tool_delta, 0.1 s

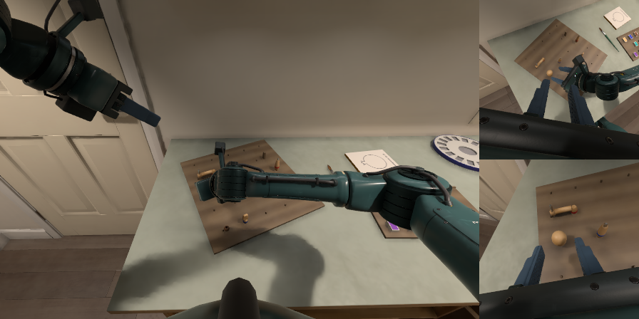R -79 460 415, -32 71 63, 89 0 45, 48. L -165 188 333, 41 77 50, 77 0 -64, 30. Base. Head 0 41. Camera 544, 0 66 75, 100 0 0

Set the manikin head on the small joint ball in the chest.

R497499525501500499503 L500500500 B500500500
